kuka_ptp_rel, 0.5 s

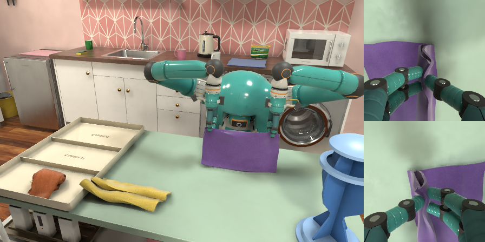R joints 145 63 -79 103 -67 97 73, 481 -96 950, 7 0 -100, -100 -2 -7, 1, tips 0 -8 143, 12 11 146, -12 9 145. L joints 146 71 -79 108 -65 98 72, 470 143 954, 7 0 -100, 100 2 7, 1, tips 0 8 143, 12 -10 145, -12 -9 145. Torso joints 278. Base. Camera 1436 46 1408, -88 -24 -41, -27 96 1

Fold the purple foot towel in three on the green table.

R: PTP_REL {A1 1.65, A2 -5.41, A3 0.09, A4 -17.07, A5 -0.81, A6 5.95, A7 -9.17}
R: GRIP(0.0)
L: PTP_REL {A1 0.70, A2 -6.56, A3 0.25, A4 -18.11, A5 -1.87, A6 5.82, A7 -11.27}
L: GRIP(0.0)
